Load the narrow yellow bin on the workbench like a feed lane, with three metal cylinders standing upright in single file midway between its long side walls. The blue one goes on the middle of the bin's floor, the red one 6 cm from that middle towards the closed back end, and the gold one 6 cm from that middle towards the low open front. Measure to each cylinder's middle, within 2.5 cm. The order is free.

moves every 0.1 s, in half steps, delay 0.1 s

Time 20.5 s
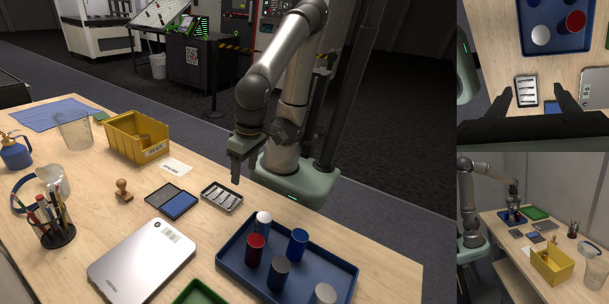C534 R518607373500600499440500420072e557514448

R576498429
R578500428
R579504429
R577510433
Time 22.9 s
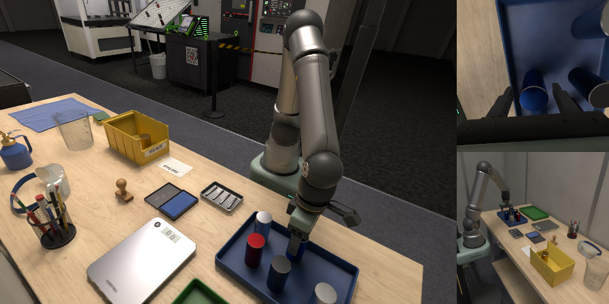C534 R549635345500600500440500420058e545521418

hold
hold
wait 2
R500472500
R500442497
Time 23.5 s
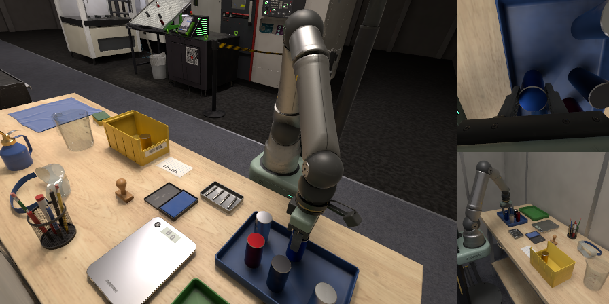C534 R549634345500600500440500420043e546520420

R500418500
R498402501
R497394505
R490398510
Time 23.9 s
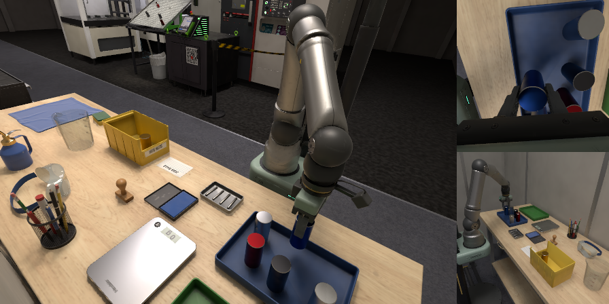C534 R549615345500600499440500420043e550517429

R469412525
R450428543
R433454556
R426476564
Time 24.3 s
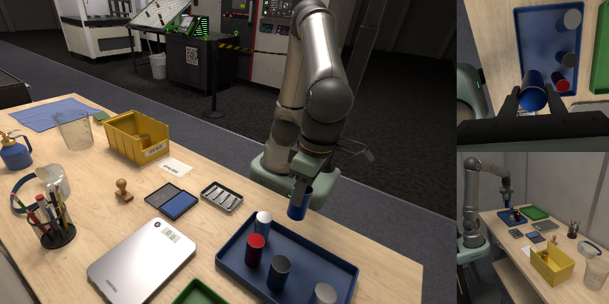C534 R541597352500600499440500420043e555514441

R423492570
R425496570
R424498568
R421498568
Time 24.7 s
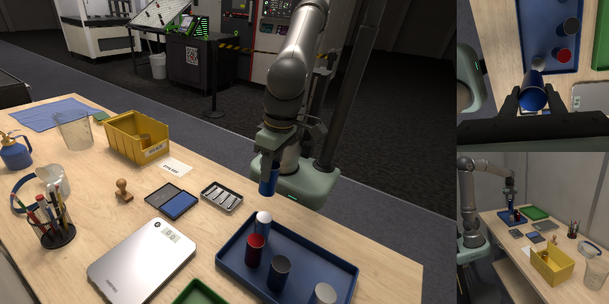C534 R524596368501600499440500420043e559514449

R421498568
R420498566
R420500566
R421498568
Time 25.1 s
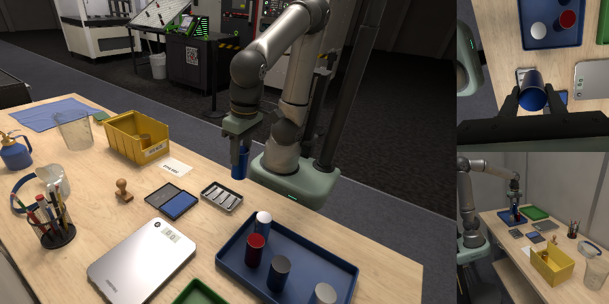C534 R506596383501600499440500420043e559514452

R423496570
R423496570
R421498568
R420500569
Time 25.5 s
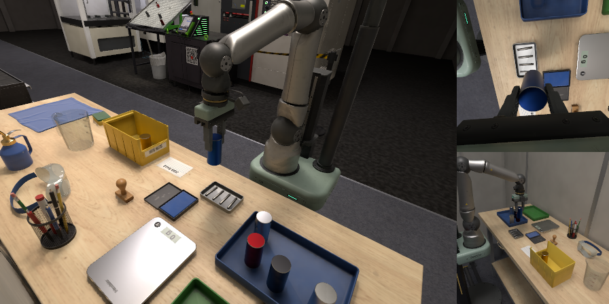C534 R488595398501600499440500420043e557514452

R420498569
R421496568
R423496567
R421498568
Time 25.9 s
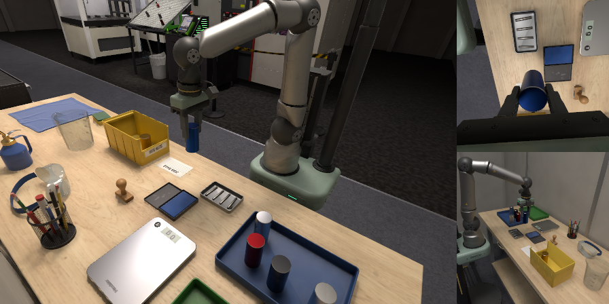C534 R471595413501600499440500420043e549514449

R420498569
R420500569
R420500569
R423500570
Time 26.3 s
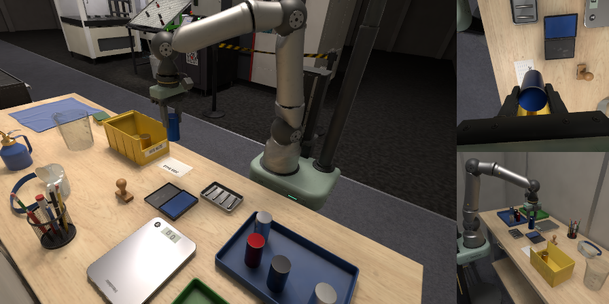C534 R453595429501600499440500420043e537516445

R423500570
R421500568
R422500565
R423500567
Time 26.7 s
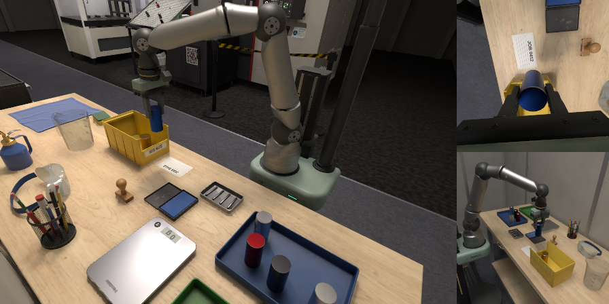C534 R435596444501600499440500420043e521522444

R423500570
R424500571e425540524
R430506566
R438514557
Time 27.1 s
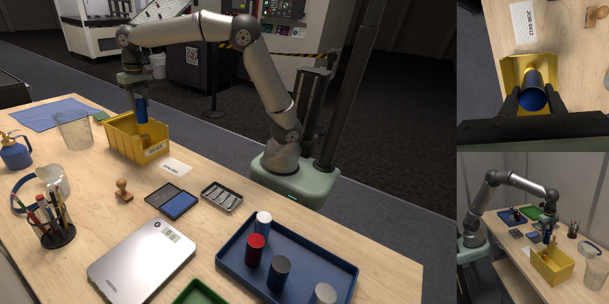C534 R418596459501600499440500420043e504530448

R454526539
R473530524
R489518512
hold
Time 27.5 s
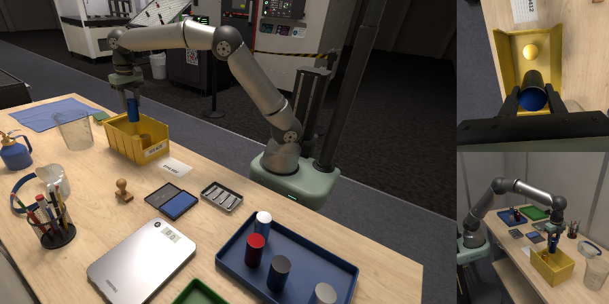C534 R409602467501600499440500420043e497536451

R502498499
hold
R500504500
R502528503
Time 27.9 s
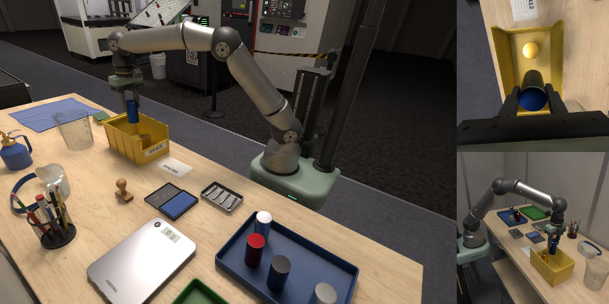C534 R409602467500600500440500420043e497536451

R504558505
R501580502
R500590500
R500584500
